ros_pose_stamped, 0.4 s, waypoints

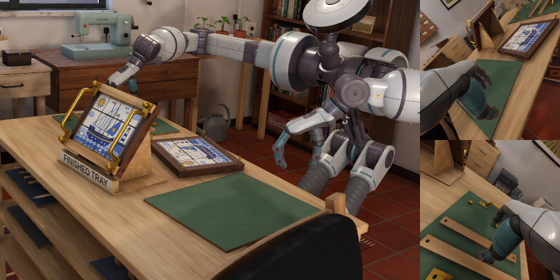R 665 -570 73, 0 0 -100, 98 -22 0, 51, tips 22 6 153, 22 99 150, 8 55 93. L 679 257 121, 0 0 -100, -71 70 0, 66, tips 21 -15 153, 30 -101 155, 5 -101 154. Base. Camera 1997 1104 693, -70 -63 -32, -69 72 8
right_pose: {position: {x: 0.6645, y: -0.5704, z: 0.0726}, orientation: {x: 0.780, y: 0.626, z: 0.000, w: 0.002}}
right_gripper: {position: 0.0506}
right_thumb: {thumb_x: 0.0216, thumb_y: 0.0060, thumb_z: 0.1532}
right_index: {index_x: 0.0221, index_y: 0.0994, index_z: 0.1495}
right_middle: {middle_x: 0.0082, middle_y: 0.0546, middle_z: 0.0934}
left_pose: {position: {x: 0.6785, y: 0.2573, z: 0.1211}, orientation: {x: -0.388, y: 0.922, z: -0.001, w: 0.001}}
left_gripper: {position: 0.0659}
left_thumb: {thumb_x: 0.0210, thumb_y: -0.0148, thumb_z: 0.1532}
left_index: {index_x: 0.0302, index_y: -0.1013, index_z: 0.1548}
left_middle: {middle_x: 0.0055, middle_y: -0.1007, middle_z: 0.1544}
base: {forward: 0.0000, left: 0.0000, turn_left: 0.000}

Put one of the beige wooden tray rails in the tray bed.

right_pose: {position: {x: 0.6638, y: -0.5705, z: 0.0549}, orientation: {x: 0.780, y: 0.626, z: 0.000, w: 0.002}}
right_gripper: {position: 0.0285}
right_thumb: {thumb_x: 0.0238, thumb_y: 0.0242, thumb_z: 0.1334}
right_index: {index_x: 0.0248, index_y: 0.0901, index_z: 0.1357}
left_pose: {position: {x: 0.6787, y: 0.2573, z: 0.1208}, orientation: {x: -0.388, y: 0.922, z: -0.001, w: 0.001}}
left_thumb: {thumb_x: 0.0209, thumb_y: -0.0149, thumb_z: 0.1532}
left_index: {index_x: 0.0302, index_y: -0.1015, index_z: 0.1548}
left_middle: {middle_x: 0.0055, middle_y: -0.1000, middle_z: 0.1544}
base: {forward: 0.0000, left: 0.0000, turn_left: 0.001}
